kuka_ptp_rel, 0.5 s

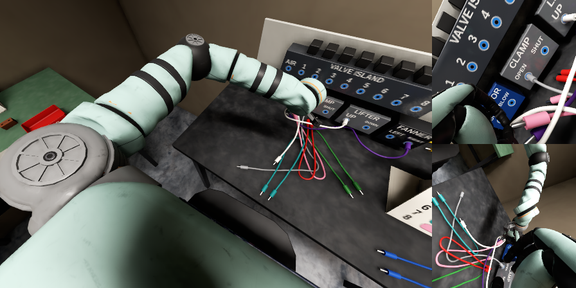R joints 18 143 -15 131 -12 35 78, 363 -272 291, 33 -8 -94, 25 97 0, 13, tips 14 22 90, 14 58 91, 5 36 62. L joints 91 27 -88 87 65 -89 108, 575 0 113, 19 19 -96, -98 13 -17, 0, tips 15 -30 91, 16 -43 93, 6 -38 53. Torso joints 278. Base. Head 30 56. Camera 99 33 539, 41 28 -87, 50 -87 -5

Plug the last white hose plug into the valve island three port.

R: GRIP(12.8)
L: PTP_REL {A1 -0.30, A2 0.63, A3 0.07, A4 0.54, A5 -0.86, A6 0.87, A7 -0.32}
L: SET_thumb({thumb_x 0.0, thumb_y -0.9, thumb_z -0.9})
